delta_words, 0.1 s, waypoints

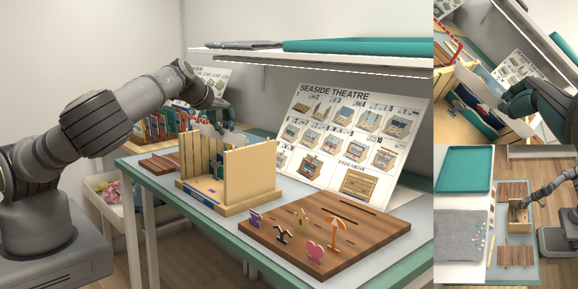R 10 256 958, 14 97 19, 78 -22 59, 0, tips 13 37 103, 18 48 106, 3 48 105. Base. Camera 445, -1 29 96, 100 2 0

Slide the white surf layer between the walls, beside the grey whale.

R left 2 down 1 near 2 cw 1t501511495i500492497m500496499 B501501500
